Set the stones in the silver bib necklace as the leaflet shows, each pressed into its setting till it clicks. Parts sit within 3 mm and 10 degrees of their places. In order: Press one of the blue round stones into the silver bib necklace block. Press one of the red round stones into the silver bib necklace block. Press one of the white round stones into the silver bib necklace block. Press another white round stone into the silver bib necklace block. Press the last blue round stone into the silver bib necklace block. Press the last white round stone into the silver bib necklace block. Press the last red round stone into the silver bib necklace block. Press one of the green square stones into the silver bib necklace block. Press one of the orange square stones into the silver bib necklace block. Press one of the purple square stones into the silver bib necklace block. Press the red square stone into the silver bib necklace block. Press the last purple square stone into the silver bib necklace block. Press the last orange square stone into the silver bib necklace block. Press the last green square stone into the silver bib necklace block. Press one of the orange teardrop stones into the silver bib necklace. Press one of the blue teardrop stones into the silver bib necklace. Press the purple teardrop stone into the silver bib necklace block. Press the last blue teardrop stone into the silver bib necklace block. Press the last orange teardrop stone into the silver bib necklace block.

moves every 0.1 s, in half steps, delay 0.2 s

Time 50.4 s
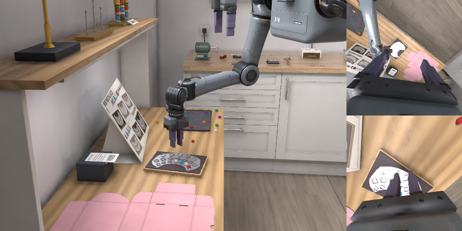C518 R500658631500600500584500554024e578591671 L545540608500600500531500405094e574449541

R505504617502506499500
R505506619500506500500
R507512616500508500500
R507518616502508499500
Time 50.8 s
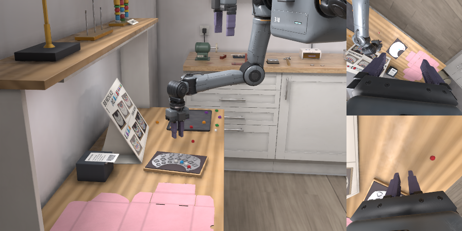C518 R502658657501600500587499549024e585592676 L544540607500600500531500405094e574449541

R504520613502508499500
R502520601501508502500
R502518584501506502500e501498527
R502514562500504500500
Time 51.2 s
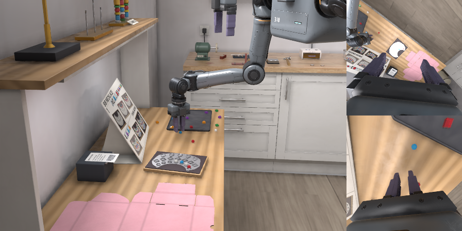C518 R503661680501600500590499544024e587592682 L545540607500600500531500405094e574449541

R500510539
R499508521
R503506510
hold
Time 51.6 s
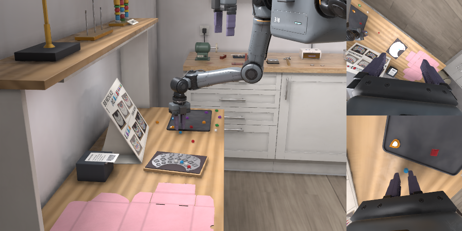C518 R504665697500600499591500540024e587591687 L544540607500600500531500405094e574449541

R500502500
hold
hold
hold
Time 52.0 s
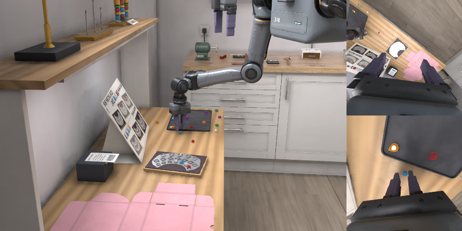C518 R504666698500600499591500541024e587591688 L544540607500600500531500405094e574449541

R501508502
R503516503
R502516501
R500514500
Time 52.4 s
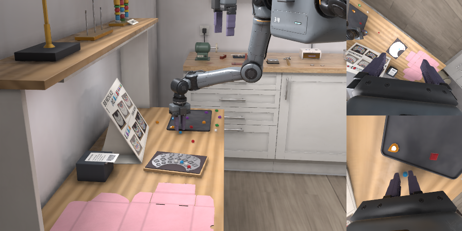C518 R504667698500600499591500540024e587591689 L544540607500600500531500405094e574449541

R498510499
R498506501
hold
hold
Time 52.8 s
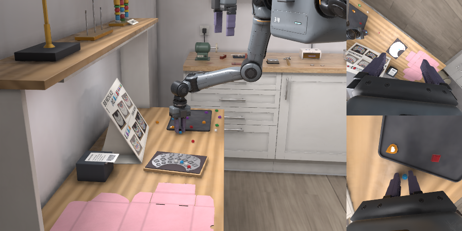C518 R504670699500600500591500540024e587591691 L544540608500600500531500405094e574449541

R500500500500500500476
hold
hold
hold
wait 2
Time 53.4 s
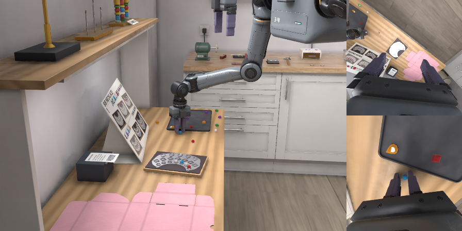C518 R504670699500600500591500540023e586590691 L544540607500600500531500405094e574449541

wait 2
R500488500
R499476496
R498470484500498500500
R495470466500494500500
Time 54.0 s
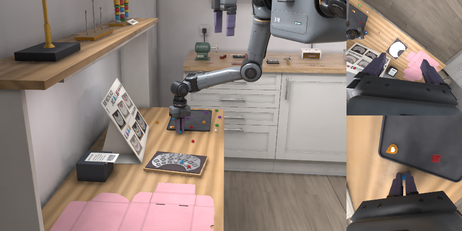C518 R504669699500600500591500540013e587591690 L544540608500600500531500405094e574449541

R493472436500488500500
R490474408499484498500
R486478386499482498500
R485480374500478500500
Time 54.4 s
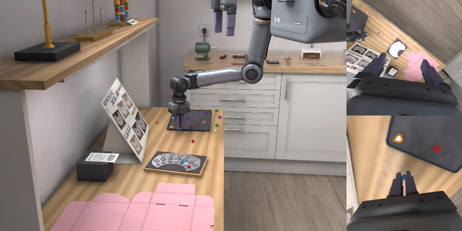C518 R503663691500600500589500545013e587591685 L544540608500600500531500405094e574449541

R486486371500478500500
R488492371500478500500
R487496369500478500500
R486500371498478501500
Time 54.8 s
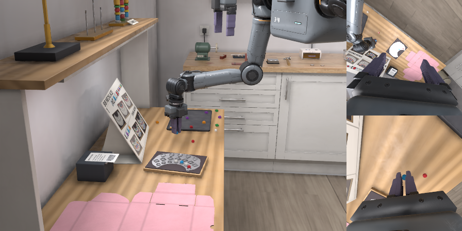C518 R500659668500600500582500557013e583592678 L544540607500600500531500405094e574449541

R488502373498478501500
R491500376498476501500
R490500385498480501500
R487500398500484500500
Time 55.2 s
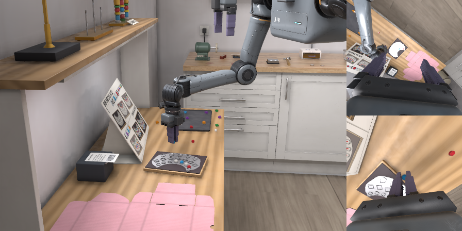C518 R496658636501600500570499571013e573590673 L544540608500600500531500405094e574449541

R489502420500486500500
R493504438498488501500
R499508459
R500510477500496500500
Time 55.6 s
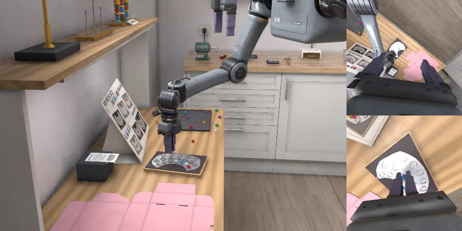C518 R494659613500600501560499580013e562585664 L544540607500600500531500405094e574449541

R499510490
R499508496
R499506498
R498504501
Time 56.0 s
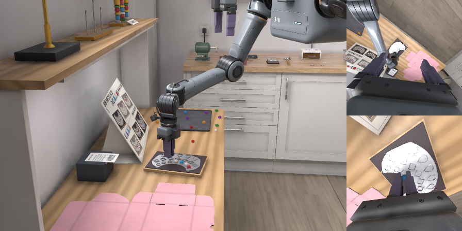C518 R493660607500600500557500582013e558583661 L544540607500600500531500405094e574449541

hold
hold
R500500500
hold
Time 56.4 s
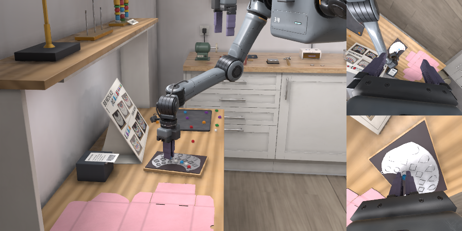C518 R493662607500600500557500582013e558583661 L544540607500600500531500405094e574449541

hold
R500506500e506502498
R498510501
R500512500
R498510501
R500510500
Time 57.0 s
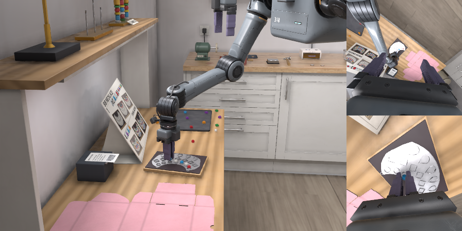C518 R493663607501600500557500582013e558583660 L545540607500600500531500405094e574449541

R500510500
R500508500
R500506500
R500506500
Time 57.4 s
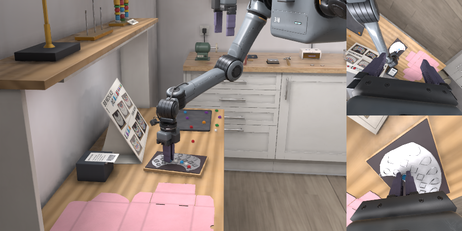C518 R493665607501600500557499582013e557582660 L544540607500600500531500405094e574449541

hold
hold
R500502500
R498498501
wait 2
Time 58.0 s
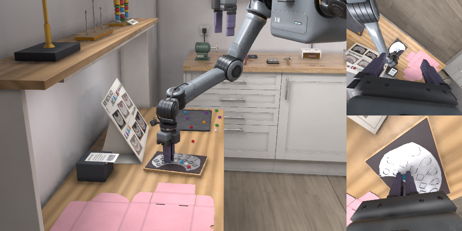C518 R493666607501600500557499582013e557582660 L545540608500600500531500405094e574449541

R499500498
R499502498500500500514
R499502498500500500504
hold
R500502500
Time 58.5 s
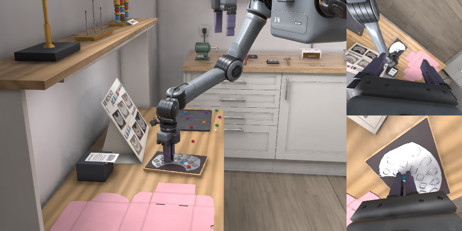C518 R493666607501600500557499582013e557582660 L545540608500600500531500405094e574449541

hold
hold
hold
hold
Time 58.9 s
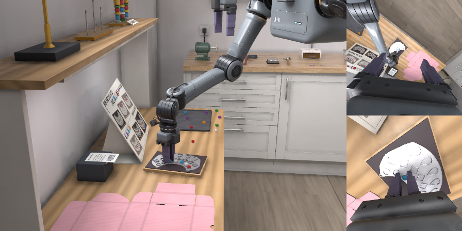C518 R493666607501600500557500582017e557582660 L544540607500600500531500405094e574449541

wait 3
R502502501
hold
hold
R502490499
R501476502
R500466515500502500500
R501466535500504500507
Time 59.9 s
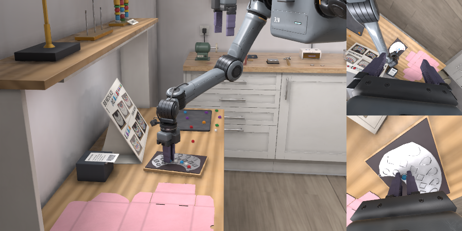C518 R493665607501600500557499582017e558582660 L544540607500600500531500405094e574449541

R506478569500508500500
R509490595500512500500
R515498616500516500500
R521498623500518500500
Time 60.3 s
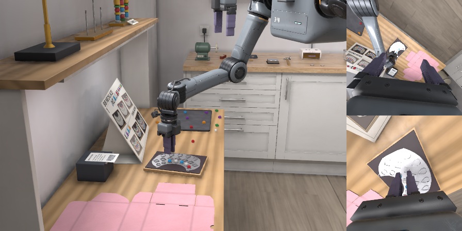C518 R494658615500600500559500581017e563586665 L544540607500600500531500405094e574449541

R526498628500518500500
R530500625499518498500
R541502621501518498500
R552502616502518499500
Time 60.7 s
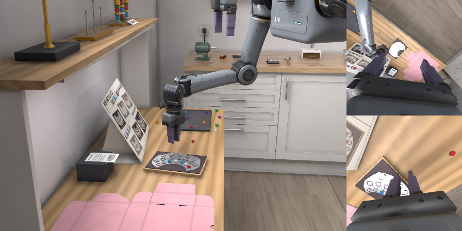C518 R498657641500600499569501572024e577591674 L544540608500600500531500405094e574449541

R566504615502518499500
R573504609500518500500
R582506602500518500500
R588512596502518499500e585492500
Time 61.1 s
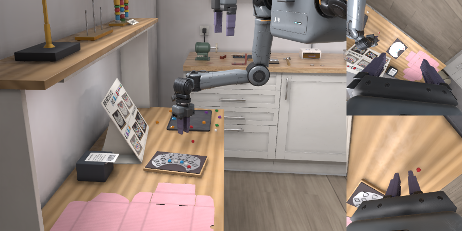C518 R510658668500600500579500562024e593592677 L544540608500600500531500405094e574449541

R595520592502518499500e585486506
R600524587500518500500
R591520575500514500500
R576518558500512500500
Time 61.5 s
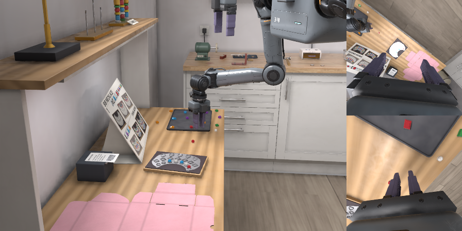C518 R530660689500600500587500550024e612591677 L544540607500600500531500405094e574449541

R552516540502510499500
R536514526502506499500
R516510514
R505506503
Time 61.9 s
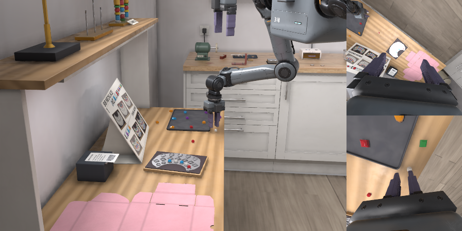C518 R547665702500600500591500542024e625587680 L545540607500600500531500405094e574449541

R499502498
hold
hold
hold
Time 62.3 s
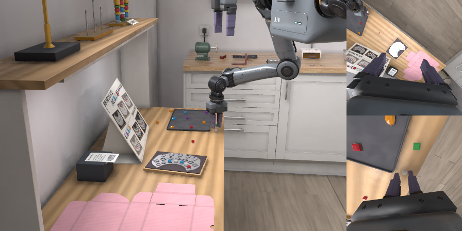C518 R549666704500600500591500541024e627586682 L544540607500600500531500405094e574449541

hold
hold
hold
R499498498
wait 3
R500510500
R499518498
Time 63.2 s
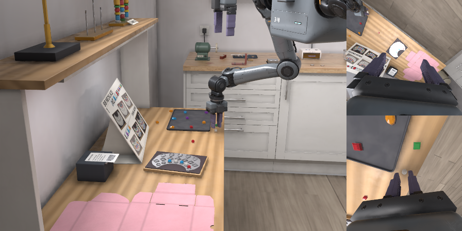C518 R549666704500600500591500541024e627586682 L544540607500600500531500405094e574449541

R500518500
R501514502
R500510500
R499506498
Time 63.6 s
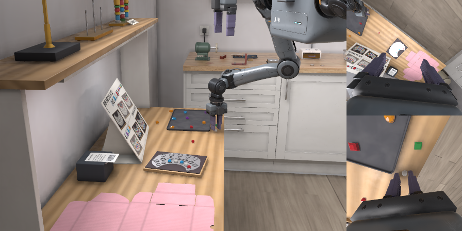C518 R549669704500600500591500541024e627585685 L544540608500600500531500405094e574449541

hold
hold
R500500500500502500476
hold
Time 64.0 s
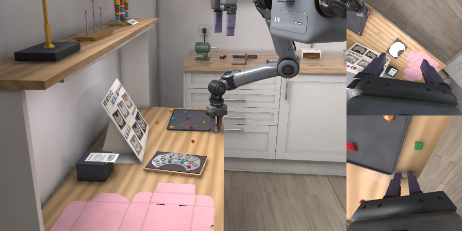C518 R549670703500600500591500541024e627585687 L544540607500600500531500405094e574449541

hold
hold
hold
hold
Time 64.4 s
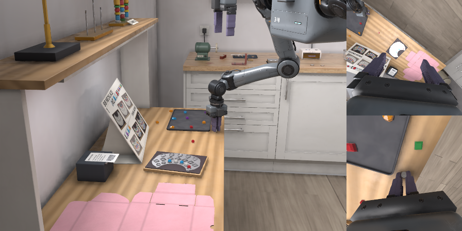C518 R549670703500600500592500540013e627585686 L544540607500600500531500405094e574449541

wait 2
R498488501
R498476499
R487470491500504500500
R471470479499510498500
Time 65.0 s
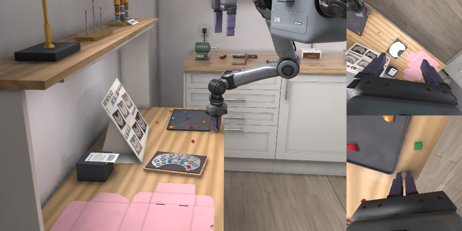C518 R549668704500600500592500540012e627585686 L544540608500600500531500405094e574449541

R443470459499518498500
R422472442500526500500
R408476429500532500500
R402480423500534500500
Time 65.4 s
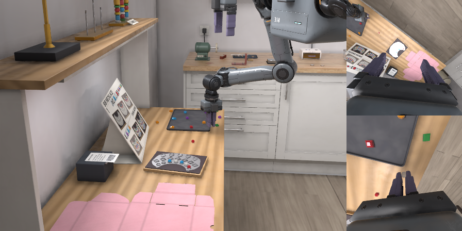C518 R540662697501600500595500530012e621589677 L545540607500600500531500405094e574449541

R401486417500536500500
R406492412500536500500
R413496401501536502500
R419498393501536502500
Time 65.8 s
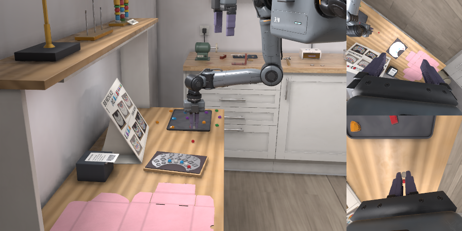C518 R518658680501600500600499504012e606592675 L544540608500600500531500405094e574449541

R431500390498536501500
R438500386498536501500
R447502382500536500500
R453502380501536502500
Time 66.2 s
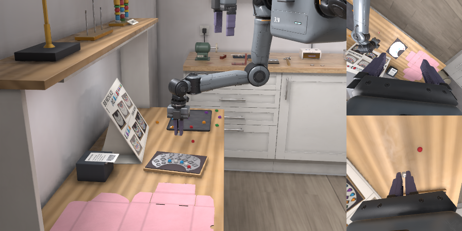C518 R501658656501600499597499476012e590592675 L544540608500600500531500405094e574449541

R464502373499536502500
R475502370498536501500
R483500382500532500500
R484498401500526500500
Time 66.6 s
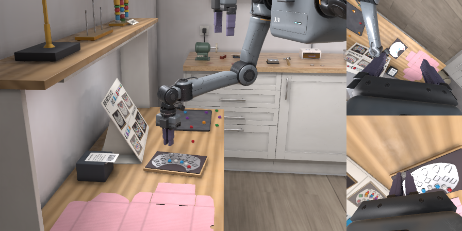C518 R492659629500600500586500450012e574590668 L544540608500600500531500405094e574449541

R487500423498522501500
R492502438498516501500
R495508458500512500500
R496510476
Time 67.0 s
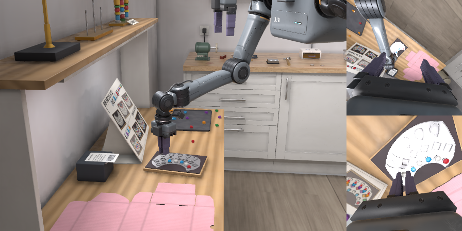C518 R488659609500600499575499434012e564584656 L544540607500600500531500405094e574449541

R497508488500502500500
R498508494500502500500
R499506498
R500504500
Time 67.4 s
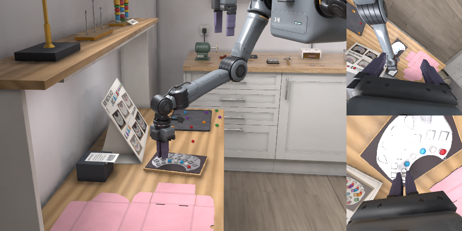C518 R487661604500600500572500431012e560582651 L544540608500600500531500405094e574449541

hold
R500500500
hold
hold
R500506500
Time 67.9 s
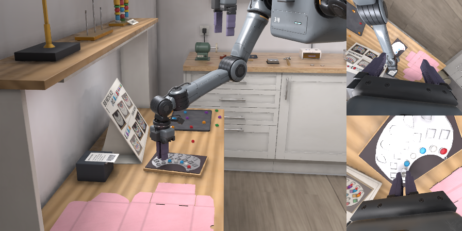C518 R487661604500600500572500430012e560581651 L544540607500600500531500405094e574449541

R500512500
R500514500
R498512501
R498508499
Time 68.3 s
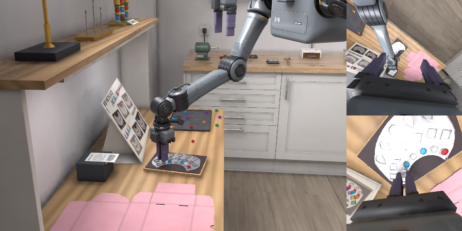C518 R487663604500600500572500430012e559581651 L544540607500600500531500405094e574449541

R499508498
R500508500
R500506500
R500504500
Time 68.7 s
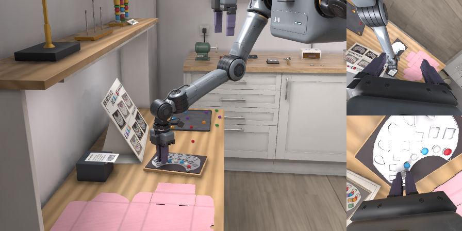C518 R487665604500600500572500430012e558580650 L544540608500600500531500405094e574449541

R500504500
hold
hold
R499502498
R499500498
hold
hold
R499502498
R499504498498500501514
R499504498498500501505
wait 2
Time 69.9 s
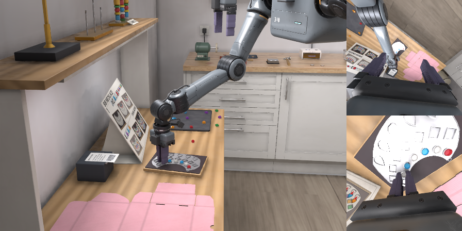C518 R487665604500600500572499430012e558580650 L545540608500600500531500405094e574449541

R500502500
hold
R500500500500500500497
R500500500500500500508
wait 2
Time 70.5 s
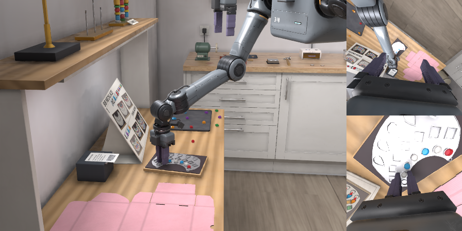C518 R487666604500600499572499430019e558580650 L544540607500600500531500405094e574449541

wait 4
R500488500
R501476502
R506470515
R515470531500500500507
R529480561500502500500
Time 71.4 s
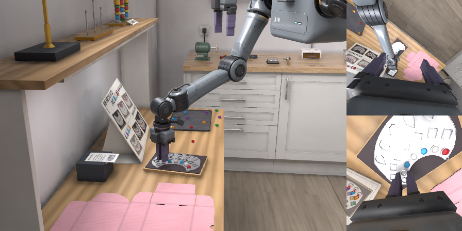C518 R487662604500600499572499430017e559581651 L544540607500600500531500405094e574449541

R540492587
R550498609
R556500615502502499500
R557506617
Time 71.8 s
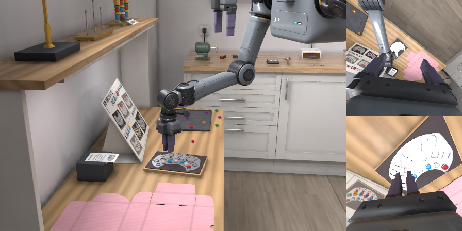C518 R494658619500600499571499430020e570588660 L544540607500600500531500405094e574449541

R557512617500502500500
R557516619
R558520615
R550522602502502499500
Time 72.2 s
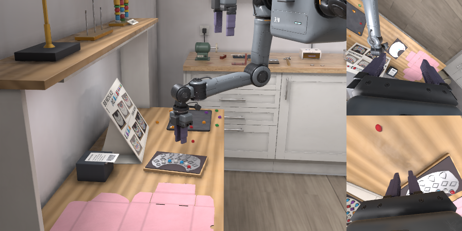C518 R507660645499600499570500429024e590592673 L544540608500600500531500405094e574449541

R539520585
R525516562
R515512540
R508508521
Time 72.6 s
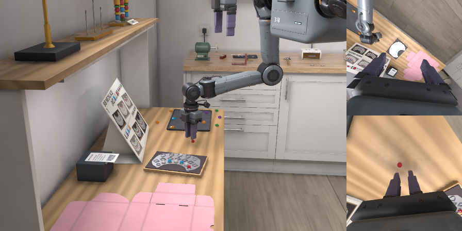C518 R517664665500600500569500428024e605592677 L545540608500600500531500405094e574449541

R504506507
R501504502
hold
hold
